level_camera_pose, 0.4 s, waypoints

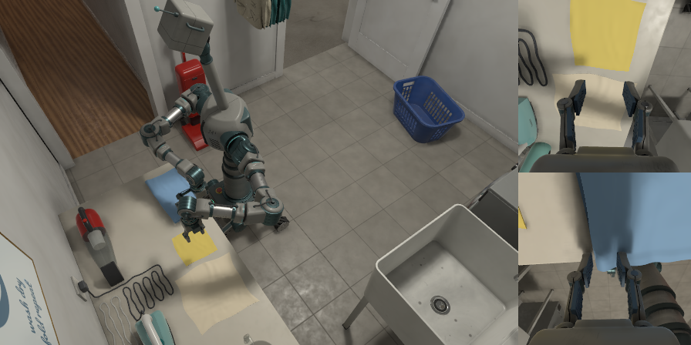R -279 1526 970, 0 100 1, -54 0 84, 35. L -264 1386 719, -1 100 -1, 81 1 58, 54. Base. Camera 2310, 0 80 60, 100 0 0
R430882492500600501446500584035 L434846430499600499581501558054 B500500500

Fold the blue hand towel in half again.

R434880486500600501446499584044
